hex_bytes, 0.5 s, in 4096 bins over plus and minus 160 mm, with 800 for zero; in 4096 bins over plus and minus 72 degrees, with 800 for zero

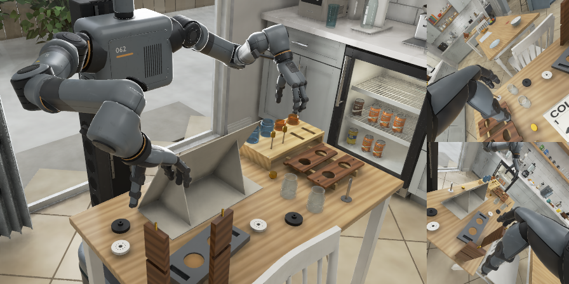R -105 554 735, 0 100 0, 65 0 76, 96, tips 17 -13 122, 29 106 123, 6 107 125, -18 107 121. L 266 599 1279, 0 100 0, -59 0 81, 72, tips 17 -4 125, 28 -93 125, 6 -92 125, -13 -40 67. Base. Camera 937, 2 51 86, 100 -3 0

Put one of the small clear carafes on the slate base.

8008008008008008000008008008008008008008008008008008008008046EDA1B8028059C85EF8017798097F983980180084B7FD7FF8007E2800800800
